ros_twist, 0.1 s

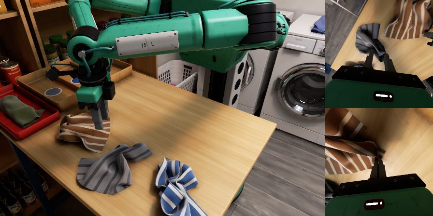R 589 -114 24, 1 0 -100, -75 -66 -1, 2. L 722 71 150, 0 0 -100, -83 -55 0, 32. Base. Camera 995 530 551, -61 -54 -58, -66 75 -1

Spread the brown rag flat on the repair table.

right_twist: {linear: {x: -0.057, y: -0.024, z: -0.001}, angular: {x: 0.00, y: -0.02, z: -0.34}}
right_gripper: {position: 0.000}
left_twist: {linear: {x: 0.033, y: -0.085, z: -0.015}, angular: {x: -0.06, y: 0.00, z: -0.40}}
left_gripper: {position: 0.032}
cmd_vel: {linear: {x: 0.000, y: 0.000}, angular: {z: 0.00}}
